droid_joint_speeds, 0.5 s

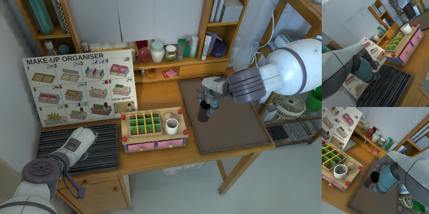R joints 86 25 -96 111 36 -88 99, 621 62 946, -1 1 -100, 99 -15 -2, 39, tips 21 27 153, 33 87 155, 9 86 154. L joints 37 76 -51 90 146 -21 -91, 652 503 890, 39 -13 -91, -66 65 -38, 2, tips 21 -42 153, 24 -75 155, 9 -54 93. Torso joints 545. Base. Camera 223 442 1605, 55 -26 -79, -39 -92 4

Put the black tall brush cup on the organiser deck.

[0.05, -0.40, 0.08, -0.52, 0.10, 0.05, -0.13, 0.79, 0.000, 0.000, 0.000, 0.000, 0.000, 0.000, 0.000, 0.000, 0.000, 0.00, 0.00, 0.00, 0.00, 0.00, 0.00, 0.00, 0.98, 0.000, 0.000, 0.000, 0.000, 0.000, 0.000, 0.000, 0.000, 0.000, 0.001, 0.000, 0.000, 0.000]
